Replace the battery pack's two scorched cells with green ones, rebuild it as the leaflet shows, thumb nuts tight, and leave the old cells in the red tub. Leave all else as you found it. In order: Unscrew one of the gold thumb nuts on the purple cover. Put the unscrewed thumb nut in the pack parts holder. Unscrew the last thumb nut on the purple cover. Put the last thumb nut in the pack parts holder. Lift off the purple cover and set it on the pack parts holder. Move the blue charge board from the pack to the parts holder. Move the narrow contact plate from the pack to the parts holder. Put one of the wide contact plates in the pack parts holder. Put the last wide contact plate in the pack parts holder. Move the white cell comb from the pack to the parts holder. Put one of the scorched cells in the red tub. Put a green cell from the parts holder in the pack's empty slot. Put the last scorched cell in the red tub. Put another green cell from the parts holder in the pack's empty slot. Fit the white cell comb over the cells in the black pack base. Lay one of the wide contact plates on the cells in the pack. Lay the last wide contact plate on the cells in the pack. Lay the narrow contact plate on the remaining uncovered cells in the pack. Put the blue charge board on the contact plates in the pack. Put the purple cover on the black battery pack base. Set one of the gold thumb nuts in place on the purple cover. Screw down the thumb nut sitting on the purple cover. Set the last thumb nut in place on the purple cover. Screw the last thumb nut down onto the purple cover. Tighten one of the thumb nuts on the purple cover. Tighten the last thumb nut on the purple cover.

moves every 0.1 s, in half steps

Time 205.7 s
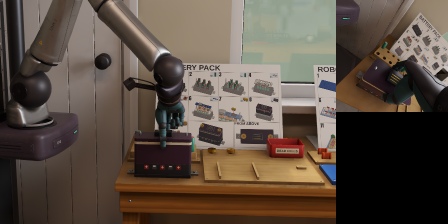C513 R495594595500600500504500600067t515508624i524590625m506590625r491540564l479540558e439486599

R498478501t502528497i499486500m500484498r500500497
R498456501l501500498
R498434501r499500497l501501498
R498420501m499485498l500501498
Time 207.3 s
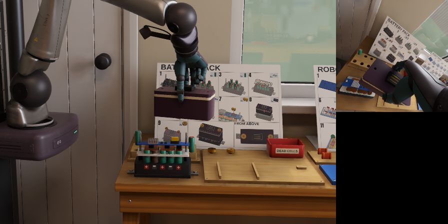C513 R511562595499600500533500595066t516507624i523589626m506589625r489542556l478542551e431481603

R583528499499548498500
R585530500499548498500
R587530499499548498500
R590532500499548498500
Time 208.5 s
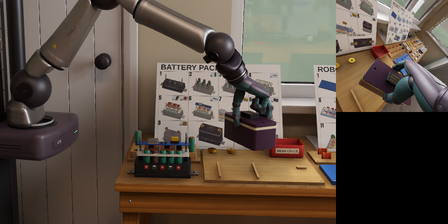C513 R556581595499600501593501538066t514508624i523589626m506589625r490543556l478542551e454494609

R585538500499548498500e561554543
R585538500499546498500t503528496e561560548
R579536500499546498500
R572536498499544498500
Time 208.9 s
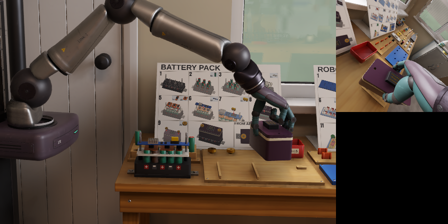C513 R570588595499600501599501511066t516508624i523589626m506589625r490543556l478542551e465504616

R559548499497536499500
R547560499497526499500
R527564498
R512556498
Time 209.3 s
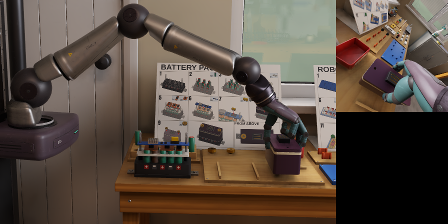C513 R578598595499600500600501496066t516508624i523589626m506589625r490543556l478542551e472514621

R501534497
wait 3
R497500499t500521498i500490500m500489499
Rt500507500i500497500m500496500
Rt500499500i500501500m500501500
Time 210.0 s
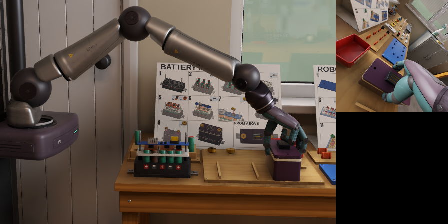C513 R578602595500600500600500496067t516507624i524589625m506589625r490543556l478542551e474516621

R497496499t500497500i500503500m500503500
R497484499t500495500i500505500m500505500
R497468499t500489500i500509500m500509500r500498503l501498503
R499452498t500492500i500505500m500505500r500499503l501497504
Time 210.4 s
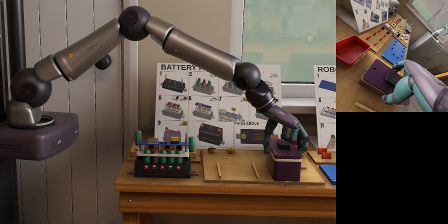C513 R578600595500600500600500496081t516500625i524596626m506595625r490543557l478542552e473515621

R499444498t499496500i500500499m500501500r500498506l500499503
R499446498t499501500i500498500l500499502
R497456499i500499500r500500502l500500502
Rr500500502
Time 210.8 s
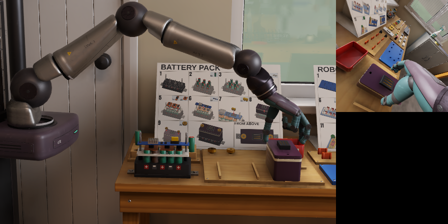C513 R579591595500600500600500496085t515497625i524597625m506597625r490541562l478540555e471513621

R497486499r500500502l501500502
Rr500500502
Rr500500502l500500502
R497498499l500500502
hold
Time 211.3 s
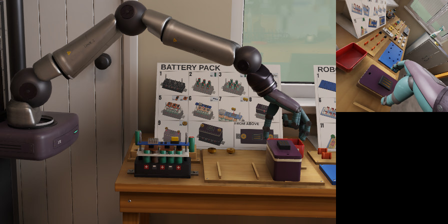C513 R579590595500600500600500496084t515497625i524596625m506597625r490541565l478539559e471512621

Rt500499500i499501500m500494499
Rt500496500i496505500m499473492
Rt500493499i493507499m499453471
Rt500492498i493507498m500458455
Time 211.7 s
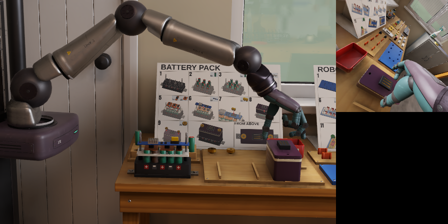C513 R579590595500600500600500496072t515492624i518603625m505556605r490541565l478539559e471512621

hold
hold
Rm500498493
Rm500500495
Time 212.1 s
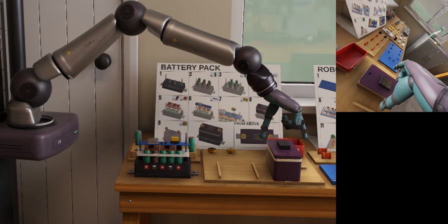C513 R579590595500600500600500496072t515488623i515606624m506543578r490541565l478539559e471512621

hold
hold
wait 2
R478494498504500499500t500504501i500496501
R454492496506500498500t500518502i500482502e472464500
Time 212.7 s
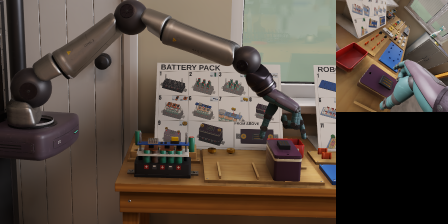C513 R577590595500600501600500496068t515490623i515603624m506544574r490541565l478539559e470512621

R418486492510500498500e448436494
R391482490513500499500t500513500i500487500
R374480488515500501500t500511500i500489500
R365480487517500500500t500513500i500488500
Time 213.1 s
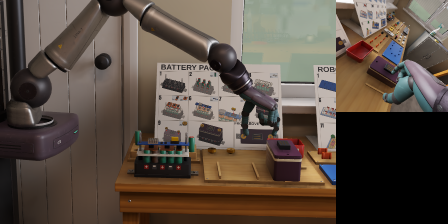C513 R559587594501600508600499496038t515510624i515582625m506544574r490541565l478539559e459499619

R361480488517500500500t500513500i500488500
R359480489517500500500t500501500i500498500
R359480489517500500500t501508499i501491499m500500498r500500499l501500499e403442475
R361482488518500502500t500502500i499497500m500499500r500500501l501500501
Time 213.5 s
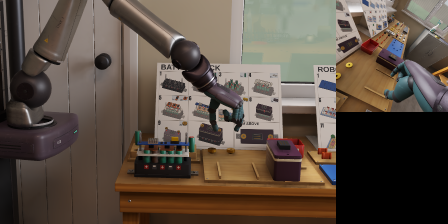C513 R538584592502599517600499496027t515518624i516574625m506544574r490541565l478539559e442486612

R360488487518498502500t500503500i499497500m500500501
R360494487518498502500t500505499i500495499m500500501r500499500l500500501
R358500487517500500500t501515497i502484497m500500498r500500497l500500498
R361502488517500500500t500500501i500501500m500500501r500499500l500499500
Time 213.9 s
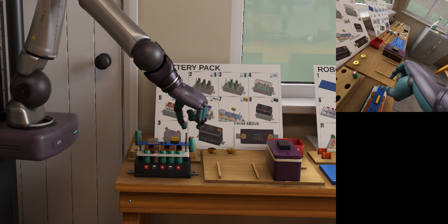C513 R511583591502596528600499496008t516529623i516562624m506543573r490540564l479539559e426479609

R365502489517500500500t500495501m500500501r500500501
R374502488515498501500l500500501
R398502490513500501500
R424502492509500501500
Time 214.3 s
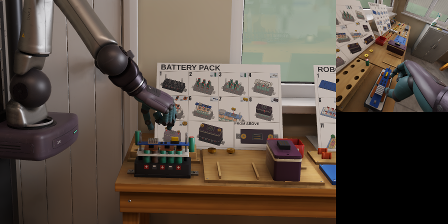C513 R491583589502593536600499496021t515522624i515571625m506543574r490540566l478539560e413476609

R457502495
R480500497503498501500
hold
hold
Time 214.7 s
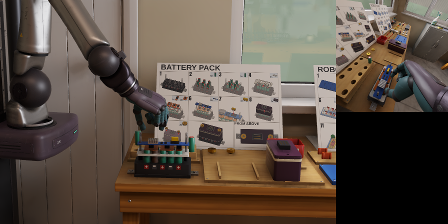C513 R487583589502593537600500496021t515522624i515571625m506543574r490540566l478539560e411476610

hold
R498520507
R499540515
R500556522
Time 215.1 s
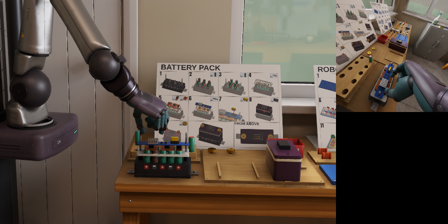C513 R487587591501593537600500497021t515522624i515571625m506543574r490540566l478539560e413476609

R499554520
R499536513
R498518507
hold
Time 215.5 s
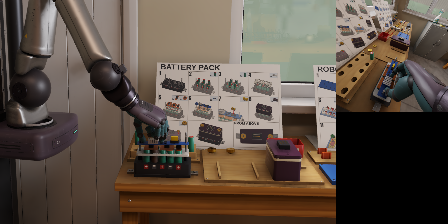C513 R488593593501593537600500497021t515522624i515571625m506543574r490540566l478539560e419477607

hold
hold
Rt500505500i500496500
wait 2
Rt499504500i500496500
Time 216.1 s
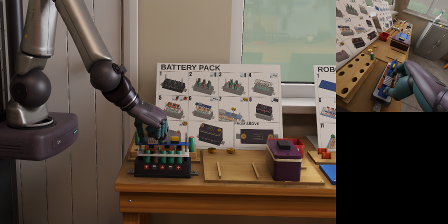C513 R488593593501593537600500497017t516525624i515569625m506543574r490540566l478539560e419477607

Rt499504500i500496500
Rt499504500i500501500
Rt499505500
Rt499503499i500495499
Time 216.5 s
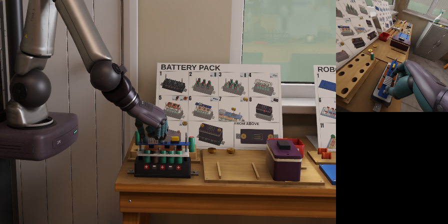C513 R488593593501593537600500497013t516528625i515569625m506543574r490540566l478539560e418477607

Rt500509497i501487497m500500498r500500498l501500498
Rt500515495i502481495m500500497r500500497
R498492501t500516495m500500497r500500497l501500497
R497474499m500500497r500500497
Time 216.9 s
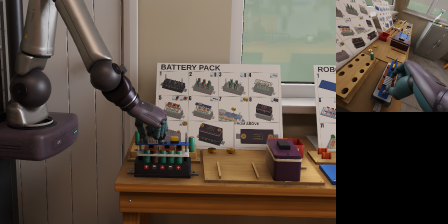C513 R488593593501593537600500496011t516529624i515566625m506543571r490540563l479539557e418477607

R497456499t501513496i502486496m500500497r500500497l501500497
R497446499t500508498i501491498m500500497r500500497
R498444501t500506499i501493499m500500497r500500497l500500498
R498442501m500500497r500501497l500500498
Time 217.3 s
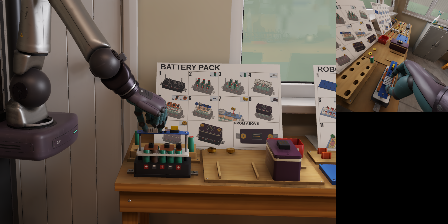C513 R487584593502593537600500496012t515528624i515567625m506543567r490540559l479539554e411476610

R502442499i501492498m500500497l500501498
R507444502t501507498i501493498
R525458503m500501498r500501499l500501499
R548476508
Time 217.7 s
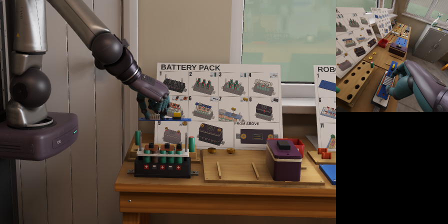C513 R490575593502593537600500496013t515528624i515566625m506544564r490541558l479540552e404475612

R577498511
R602516515r499501499l500501499
R618528519
R626532521t501509498i501491498r500501499e615526488
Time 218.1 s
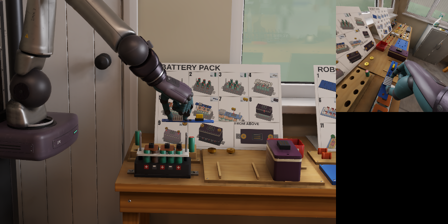C513 R507578596501593537600500497013t516528624i515566625m506544564r490542557l478541551e416477610

R626542521t501511497i502490497
R618554519t501513497i502488497m500501499r500501499
R609572517t501514496i502486496
R597586514t502516496i502485496
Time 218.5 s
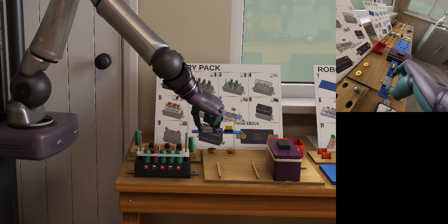C513 R526586599501593537600501497013t516528624i515566625m506545563r490543556l478542551e437483608

R581598512t501516495i502484495
R563602508
R541596506
R520578501
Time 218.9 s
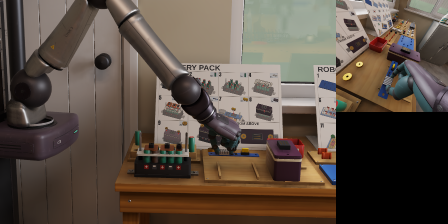C513 R539605601501593537600500497012t516529624i515566625m506545563r490543556l478542551e453493604

R506554500
R499528498
Rt501511497i502489497
Rt501506499i501493499
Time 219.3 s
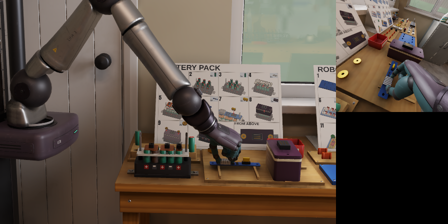C513 R539610601501593537600500496012t516528624i515566625m506545563r490543556l478542551e457497601

hold
Ri501493498
Rt500504499i500496499
R497500499t500501500i500501500
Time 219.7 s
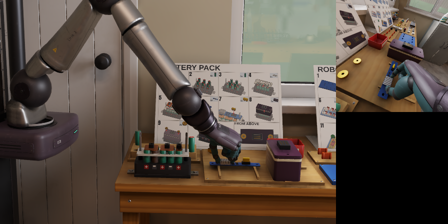C513 R539610601501593537600500496014t516527624i515567625m506545563r490543556l478542551e457497601

Rt500498500i500502500e505502507
Rt500496500i500504500
R498492501t500494500i500506500m500499503r500499502l500499501
R498482501t499493500m500499506r500497503l500499504
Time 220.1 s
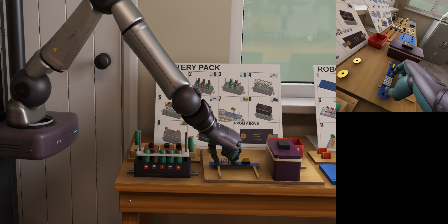C513 R539610601501593537600500496021t516523624i515572625m506545565r490542557l478541552e457497602

R499474498t499496500i500502500m500500506r500498506l500499503
R497472499m500500506r500499504l501499505
R499476498m500499505
Rm500500502r500500502l501499504
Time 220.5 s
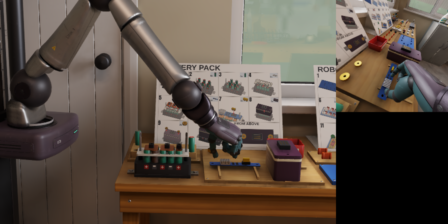C513 R539606601501593537600500496024t515520624i515574625m506544572r490540562l479540557e455495603

Rm500500502r500500502l500500502
Rm500500502r500500502l500500502
Rr500500502
Rr500500502
Ri500501500
Rt500493501i500509501
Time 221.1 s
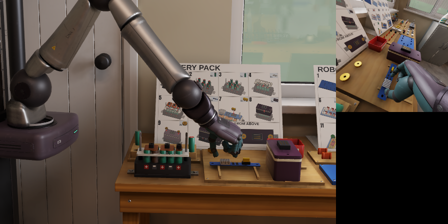C513 R539605601501593537600500496025t515519624i515574626m506544574r490540566l479539560e455495603

Rt500481502i500521501
Rt500473500i500527499
Rt500476497i500521497
hold
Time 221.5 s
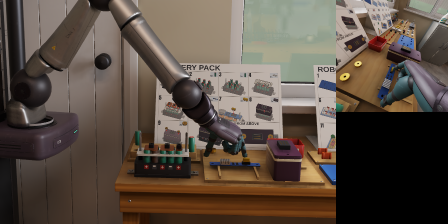C513 R539605601501593537600500496068t515491624i515604624m506544574r490540566l479539560e455495603

hold
hold
hold
R496472500t500512502i500489502
R491446499500498500500
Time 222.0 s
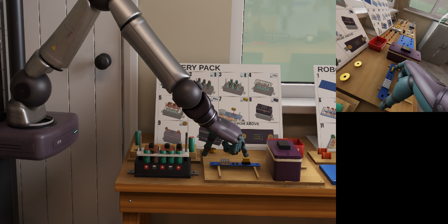C513 R539605601501593537600500496071t515488623i515605624m506544574r490540566l479539560e454494603

R484432497496488495500t500513500i500488499
R480438497490478491500t500509496i500490493
R476446494484468487500t500510490i500489487
R473446495483462483500t501512483i501489484
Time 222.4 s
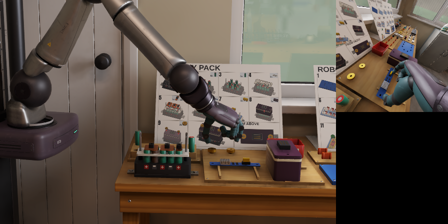C513 R536594601502594533600496507042t515507621i515584618m506544574r490540566l479539560e447489605

R468446495483458483500t501510486i500497492
R466446494483458483500t500504492i501497495
R466448494481458484500t499500500i500499500
R467450493480458482500t500504499i501494497m500500498r500500499l500500498
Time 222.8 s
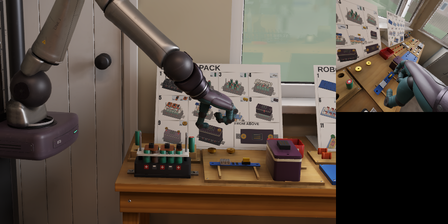C513 R531585599505597523594488532030t516516607i516578608m506544574r490540566l479539560e440485604

R466464494480458482500t500502499i500499500m499500500r500500501l501500500
R466480494483458483500t501506498i501496498m500500499r500500499l500500499
R466498494483458483500t500499499i500501500m500500501r500500501l500500501
R466508496483458483500t500498500
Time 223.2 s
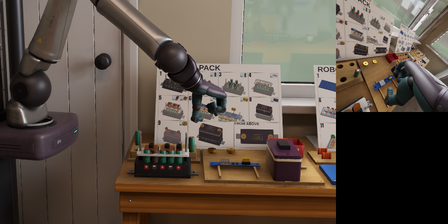C513 R526581598511598514581483556024t516520606i517574607m506544573r490540565l479539559e436483603

R466512494481458484500e496500495
R466512496481458484500i500501500e495500498
R466512494481460484500e495500498
R466512494483460483500
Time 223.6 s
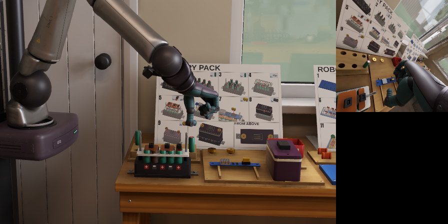C513 R521583597518598506563483576028t516517606i516576607m506544574r490540566l479539560e434483602

R464512494483458483500
R464512496483458483500
R466512496481458484500
R464514494481458484500
